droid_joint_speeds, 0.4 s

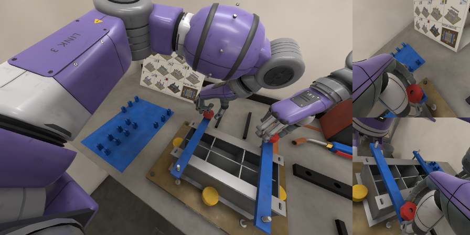R joints 122 34 -87 79 128 -90 -84, 497 -91 149, 0 1 -100, -64 77 1, 40, tips 15 19 124, 24 74 126, 6 74 125, -10 40 66. L joints 136 19 -105 99 91 -114 159, 492 102 150, 0 0 -100, -11 -99 0, 39, tips 15 -19 124, 24 -74 125, 7 -74 126, -10 -40 66. Torso joints 377. Base. Camera 172 42 436, 60 36 -71, 52 -85 0

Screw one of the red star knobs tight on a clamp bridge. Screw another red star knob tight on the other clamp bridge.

[0.01, 0.21, -0.02, 0.27, -0.05, 0.37, 0.49, 0.73, 0.000, 0.009, 0.000, 0.000, 0.000, 0.000, 0.000, -0.011, 0.000, 0.000, 0.000, 0.000, 0.20, 0.06, -0.20, 0.27, -0.12, 0.30, -0.37, 0.71, 0.000, -0.009, 0.000, -0.002, -0.003, 0.000, 0.000, -0.003, 0.000, 0.000, 0.000, 0.000, -0.001, 0.000, 0.000, 0.000]
